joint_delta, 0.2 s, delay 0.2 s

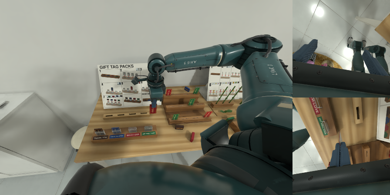R joints 110 58 -111 121 -82 82 -7, 384 -231 180, -1 0 -100, 92 -38 -1, 0. L joints 80 84 -70 120 94 -99 36, 352 378 213, 0 0 -100, 0 -100 0, 110. Torso joints 379. Base. Head -28 42. Camera 103 -39 534, 65 -35 -67, -47 -88 0

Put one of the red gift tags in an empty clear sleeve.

R462350530482508467628500 L499501499501499502500500 T501 B500500500
